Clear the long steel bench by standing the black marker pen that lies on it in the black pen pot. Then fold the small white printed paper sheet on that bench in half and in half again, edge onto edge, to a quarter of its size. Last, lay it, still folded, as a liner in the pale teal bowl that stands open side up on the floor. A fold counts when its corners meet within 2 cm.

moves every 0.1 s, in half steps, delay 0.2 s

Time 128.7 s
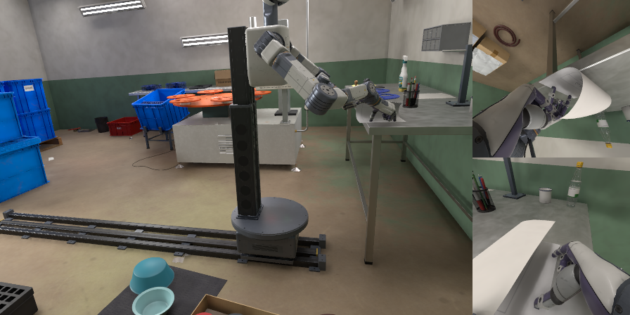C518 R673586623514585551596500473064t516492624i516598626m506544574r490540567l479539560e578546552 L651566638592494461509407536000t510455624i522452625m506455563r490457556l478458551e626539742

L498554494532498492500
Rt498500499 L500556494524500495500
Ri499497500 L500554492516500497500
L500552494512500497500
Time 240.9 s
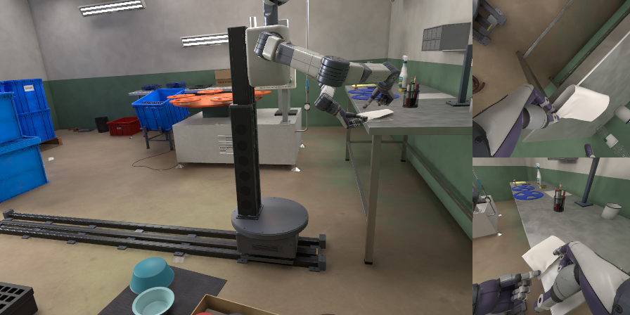C518 R657567618466583545583504555072t515488623i515605624m506544574r490540567l479539560e585520539 L653587630594500466493402481000t517461626i519448626m506455563r490457556l478458551e631544711

L504502502514522493500
L504502502510516495500
L502502500506510496500
hold
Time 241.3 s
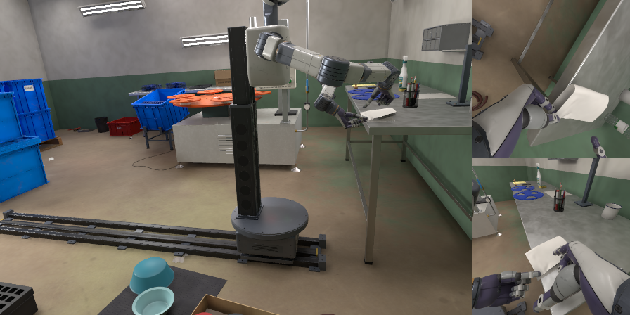C518 R657567618466583545583504555072t515488623i515605624m506544574r490540567l479539560e585520539 L653587630587500451484405473000t516461626i519449626m506455563r490457556l478458551e634540714

hold
hold
hold
R508500508496508500500
R515498517492518498500
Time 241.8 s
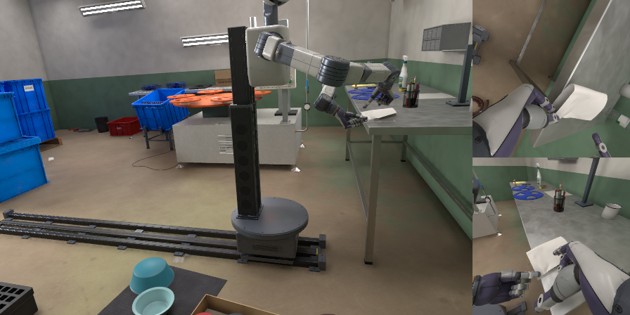C518 R657567618466583545583504555072t515488623i515605624m506544574r490540567l479539560e585520539 L653587630585500447481406471000t516461626i519449626m506455563r490457556l478458551e634539715

R525494529488528495500
R530494534486536495500
R530496536486538495500
R532496536484540495500
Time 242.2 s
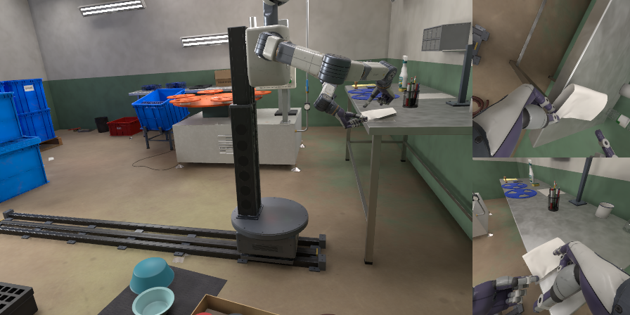C518 R660567621472585545589505546072t515488623i515605624m506544574r490540567l479539560e586517539 L653587630585500447481406471000t516461626i519449626m506455563r490457556l478458551e634539715

R532494536484540495500
R532496538484540495500
R532508540486540495500
R530520544486540495500
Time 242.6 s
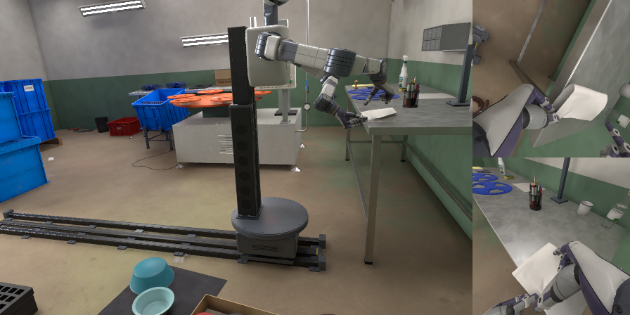C518 R666566628486590541598506521072t515488623i515605624m506544574r490540567l479539560e593512543 L653587630585500447481406471000t516461626i519449626m506455563r490457556l478458551e634539715

R528534547484540495500
R526544547484536497500
R518552537490526497500e529528560
R511554521494516498500
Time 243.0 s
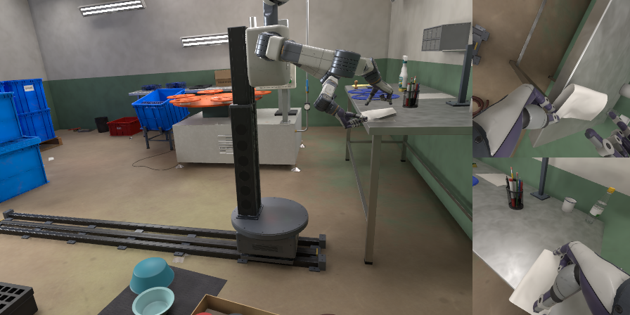C518 R672569636499594534600503494072t515488623i515605624m506544574r490540567l479539560e600515553 L653587630585500447481406471000t516461626i519449626m506455563r490457556l478458551e634539715

R504556506
R502556502
R500554502
R502548502 L502502500
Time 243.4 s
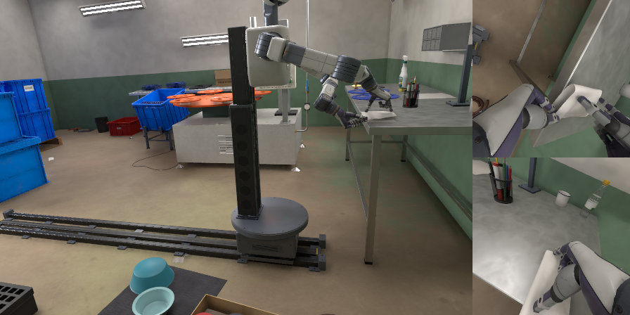C518 R675579641504596529598501481072t515488623i515605624m506544574r490540567l479539560e604521562 L653587630585500447481406471000t516461626i519449626m506455563r490457556l478458551e634539715

hold
R500508500
R492490504e504488498
R481474511500500504500
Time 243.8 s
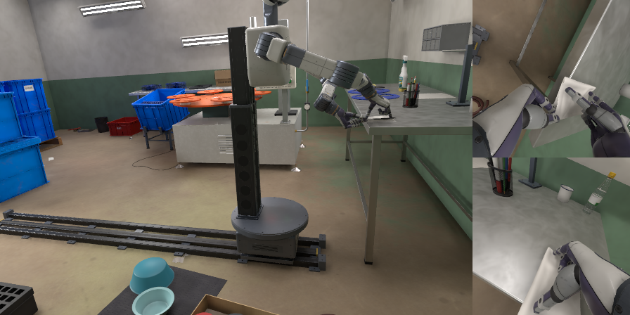C518 R675587642505596529598501482073t515487623i515605624m506544574r490540567l479539560e603526564 L653587630585500447481406471000t516461626i519448626m506455563r490457556l478458551e634539715

R459468522502500506500
R439478527502500508500
R439498525502500508500
R457514518
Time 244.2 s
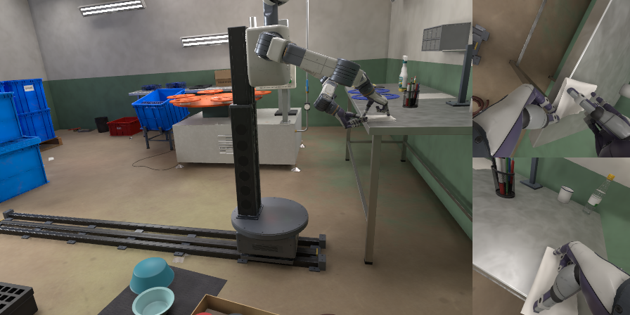C518 R672583644503596529598502482072t515488623i515606624m506544574r490540567l479539560e603523563 L653587630585500447482406471000t516461626i519449626m506455563r490457556l478458551e634539715

R477528511e498510504
R492530504500500502500
R498518500
R502498500
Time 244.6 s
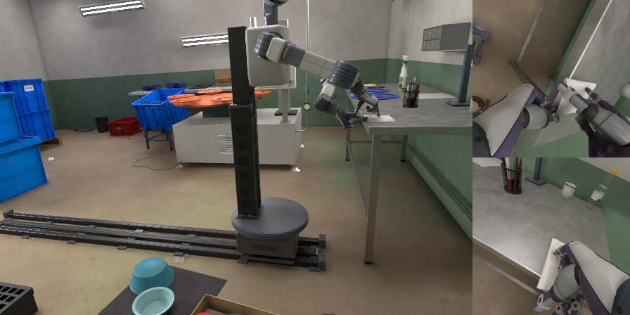C518 R662584647500595530598506481072t515488623i515606624m506544574r490540567l479539560e602526562 L653587630585500447481406471000t516461626i519449626m506455563r490457556l478458551e634539715

R514482499500500500500
R530470496500500498500
R555478491498500496500
R569496489498500494500
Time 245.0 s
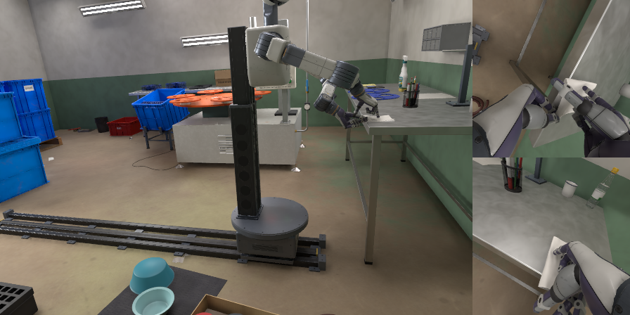C518 R662585648500595530598506481072t515488623i515606624m506544574r490540567l479539560e602525563 L653587630585500447481406471000t516461626i519449626m506455563r490457556l478458551e634539715

R563516491
R540530496500500496500
R518536499e501510512
R506532500
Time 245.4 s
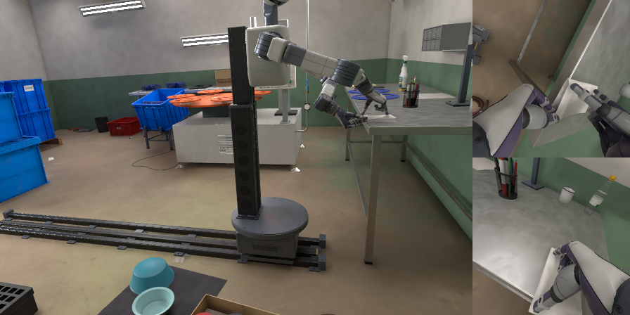C518 R674583646503596529598503481072t515488623i515606624m506544574r490540567l479539560e604524566 L653587630585500447481406471000t516461626i519449626m506455563r490457556l478458551e634539715

R502522500
hold
Rt501502501i500502500
hold
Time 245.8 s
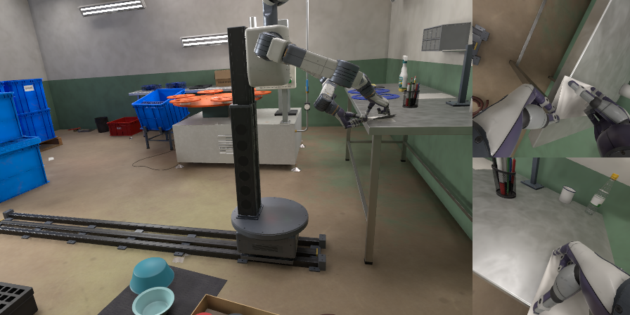C518 R676586646505595529598500481073t515486622i515605624m506544574r490540567l479539560e605525567 L653587630585500447481406471000t516461626i519448626m506455563r490457556l478458551e634539715

Rt501503501
Rt501504501i500503499
hold
Ri500504498 Lt500482494i500515494r500500501
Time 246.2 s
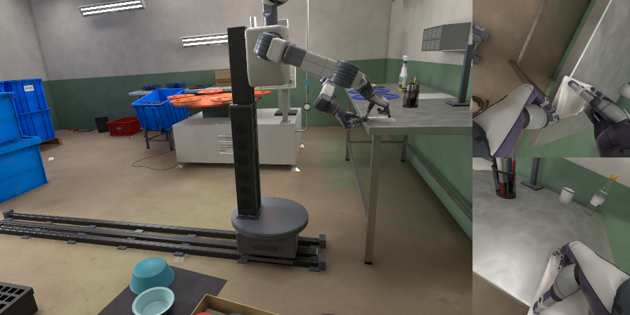C518 R676587646506595529598500481073t515486622i515604624m506544574r490540567l479539560e604525567 L653587630585500447481406471000t517461626i519448626m506455563r490457556l478458551e634539715

L502500498t499491496i499506497m500501504r500501502l500500502
Rt501503502 L502498498t499502498i498496499m500500506r500501505l501503505
Ri500505498 L502496498t499505498i498492500m500502508r500502505l501503507
L500496498t499505498i497492499m500501507
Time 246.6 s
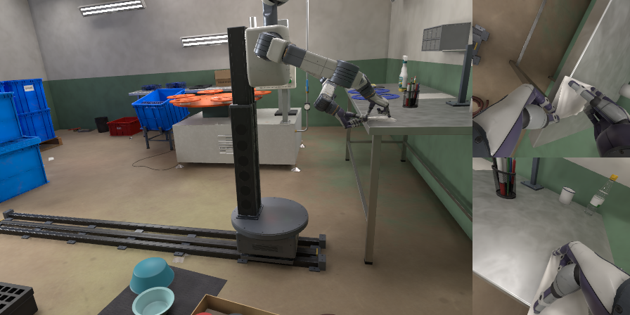C518 R676587646506595529598500481072t515487622i515604624m506544574r490540567l479539560e604525567 L653587630585500447481406471000t516461626i519448626m506456564r490457557l478458551e634539715

Rt500504501i499505498 L500494500t499505499i496492500m500500505r500500502l500500504
Ri499505498 L498496502t499502500i496493500m500499503r500500502l500500502
Rt500505501 L492498506i497494501
L483502511500498502500r500500502
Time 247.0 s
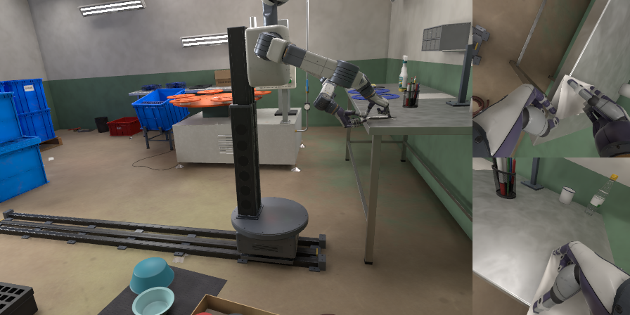C518 R676587646506595529598500481073t516487623i516605624m506544574r490540567l479539560e605525567 L652586630585500447481406471001t515466624i516442624m506457573r490459562l479461558e635539715

L477506517496496502500t500499500r500500502
Ri499501499 L473508521490492503500i500501500
Rt498502501 L471510525484486507500i500503500r500501501
R500510498i499500500 L473510527475480511500r500501501
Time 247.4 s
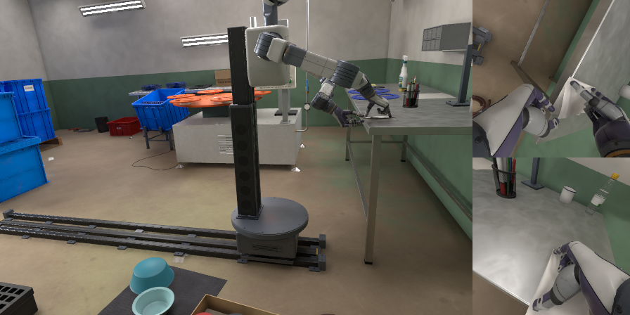C518 R676587646505595530598501481072t517489623i516608623m506544574r490540567l479539560e605525567 L649585632585500448482406471005t514466624i515437625m506456574r490459564l478461559e634540716

R500500498t497502501 L477512529471476513500i500502500
R498484494t497501500 L482510531471476513500
R497462490i499500500 L486510535471476513500i500501500
R489444475500504500500i499499500 L490508534475480511500
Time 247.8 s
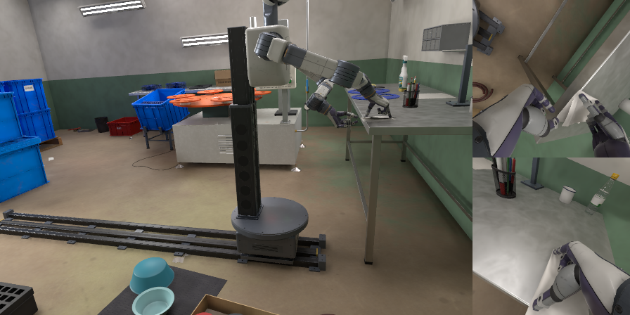C518 R676586646505595530598501481071t517490624i515607623m506544574r490540567l479539560e605525567 L643587637591498459491402484003t515466624i515440625m506456574r490460566l479461559e630545720

R482436457500508500500t500498500i500498501 L493506526480484509500
R475438437500510500500t501498500e479462439 L497504516488490505500
R474442425500508500500
R470454418500506500500
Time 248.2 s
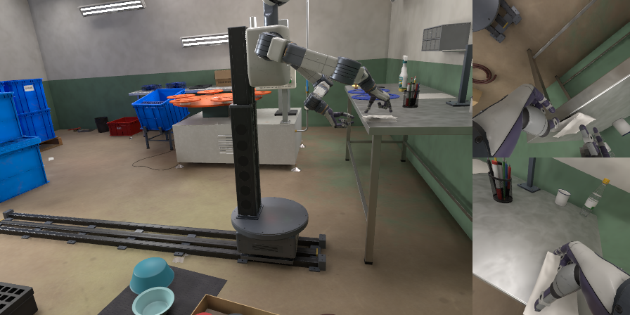C518 R674577641505596529598501479070t514490623i514607623m506544574r490540567l479539560e604521562 L641589644596500472500400500002t515466624i516440626m506456574r490460566l479461559e626548726

R468468412500504502500 L498500500500500500500
R470480418e451478433
R477488433e459480448
R486494457500500500500
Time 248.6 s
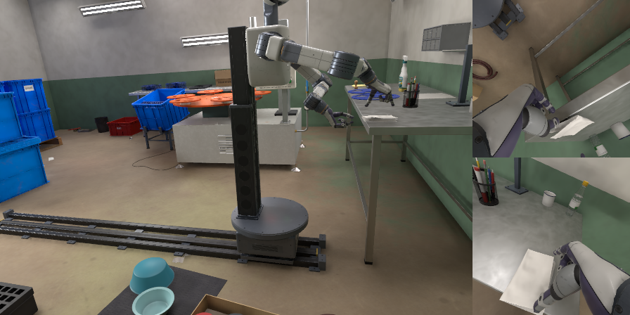C518 R669568626507596529597501474072t515488623i515606624m506544574r490540567l479539560e596515548 L641589645597500474501400503002t515466624i516440626m506456574r490460566l479461559e625548727

R495498480
hold
hold
R509506520
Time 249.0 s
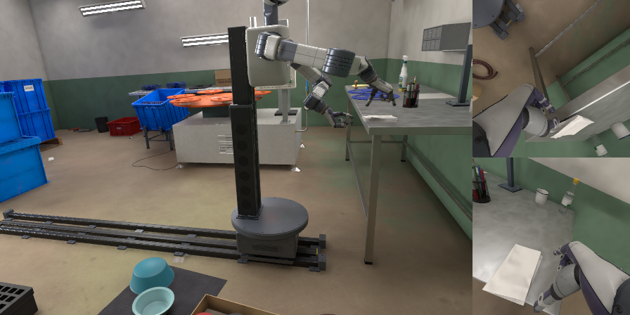C518 R666566616507596529596501474072t515488623i515606624m506544574r490540567l479539560e590513540 L641589645597500474501400503002t515466624i516440626m506456574r490460566l479461559e625548727

R518512543
R532520572500498502500
R542524586500496502500e556514573
R540530584500486508500
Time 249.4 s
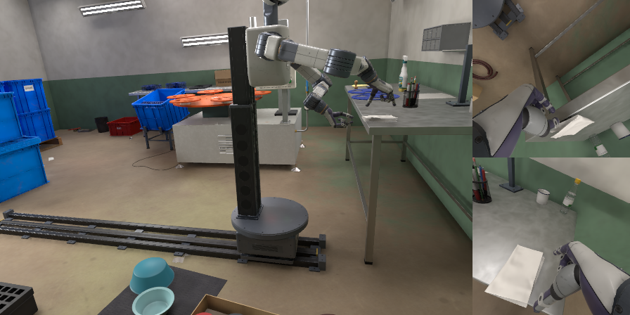C518 R667567620506596529596501474072t515488623i515606624m506544574r490540567l479539560e593514543 L641589645597500474501400503002t515466624i516440626m506456574r490460566l479461559e625548727

R533532568501476512500
R529534552503468516500
R526534543503468518500
R522528535501472516500
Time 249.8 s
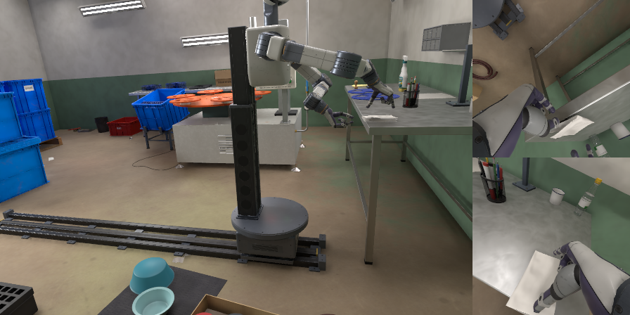C518 R674572635499596529598507482072t515488623i515606624m506544574r490540567l479539560e602516557 L641589645597500474501400503002t515466624i516440626m506456574r490460566l479461559e625548727

R515520527501478512500
R507510514
L500500500
R500500500
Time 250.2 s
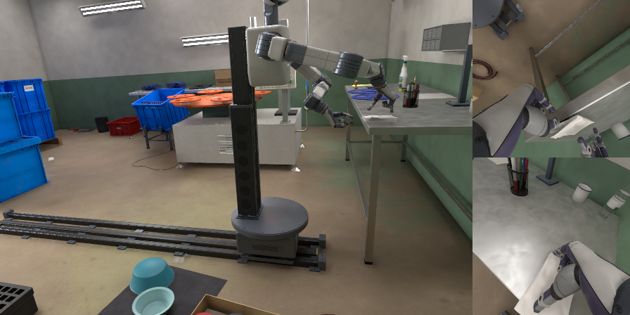C518 R678578642483594529598518501072t515488623i515606624m506544574r490540567l479539560e607517565 L641589645597500474501400503002t515466624i516440626m506456574r490460566l479461559e625548727

hold
hold
R500510506
R498518508
R496522506
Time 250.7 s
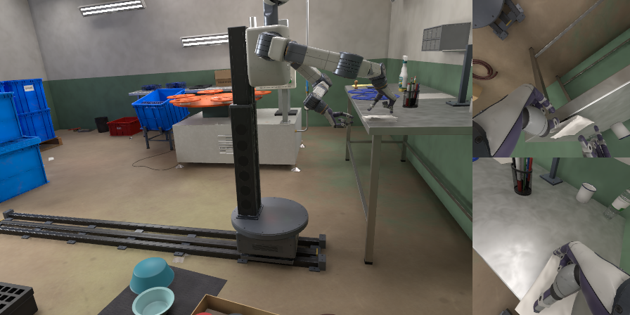C518 R678579643482594529598518503072t515488623i515606624m506544574r490540567l479539560e607517566 L641589645597500474501400503002t515466624i516440626m506456574r490460566l479461559e625548727

R496520498
R494516492
R495512488e497498490
R495510488
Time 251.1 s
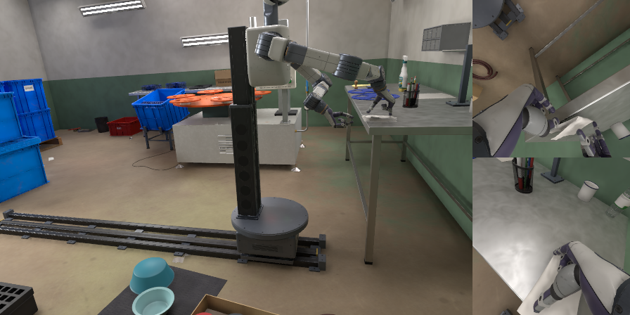C518 R677582644482594529598518503072t515488623i515606624m506544574r490540567l479539560e607519567 L641589645597500474501400503002t515466624i516440626m506456574r490460566l479461559e625548727

R495510490
R494512492
R496512494i500499500
hold
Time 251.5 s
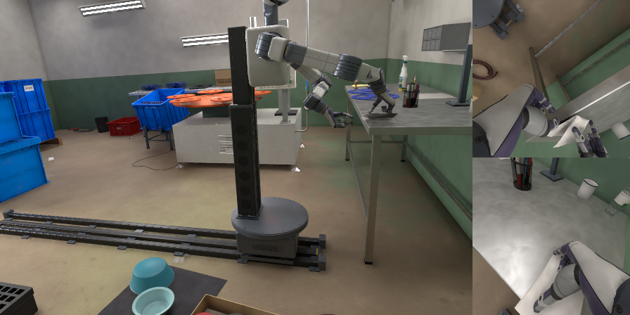C518 R677584642482594529598518503072t515488623i515606624m506544574r490540567l479539560e606519565 L641589645597500474501400503002t515466624i516440626m506456574r490460566l479461559e625548727

R498512496
hold
Ri498497501
hold
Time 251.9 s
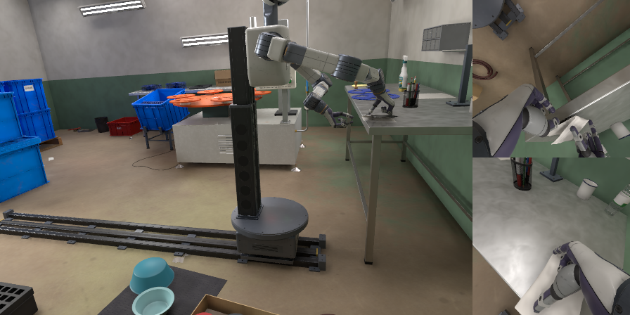C518 R676584641483594529599517503073t515488623i517607623m506544574r490540567l479539560e606520565 L641589645597500474501400503002t515466624i516440626m506456574r490460566l479461559e625548727

hold
R498510498i497496501
hold
Ri497496501
Ri497495501
hold
Ri497494501
Ri498493502
Ri498492502
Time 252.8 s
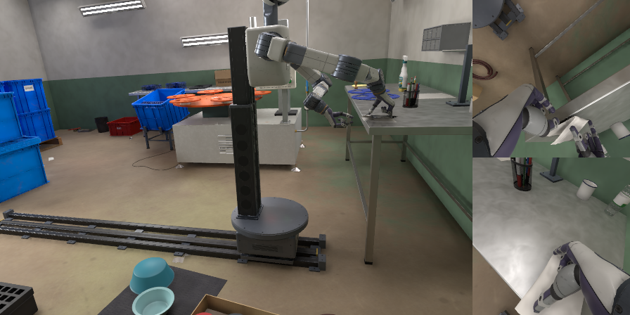C518 R676584641484594529599516503072t515488623i515606623m506544574r490540567l479539560e606520564 L641589645597500474501400503002t515466624i516440626m506456574r490460566l479461559e625548727

Ri499491502
Ri499491502
Ri499491502
Ri499491502
R498506500i499490503
R498496502i500490502
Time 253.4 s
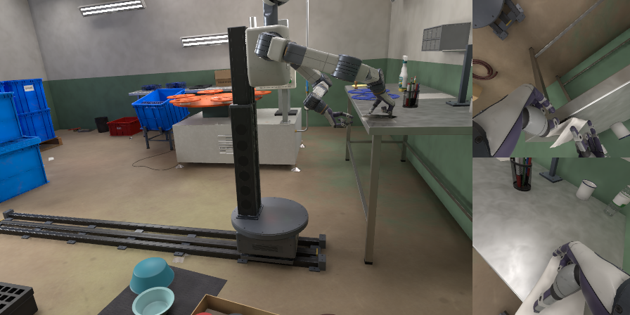C518 R676584641484594529599516503070t515488623i515602624m506544574r490540567l479539560e606520564 L641589645597500474501400503002t515466624i516440626m506456574r490460566l479461559e625548727

R498480502
R498458500
R495438488i500508499
R487432471500504498500i500513498
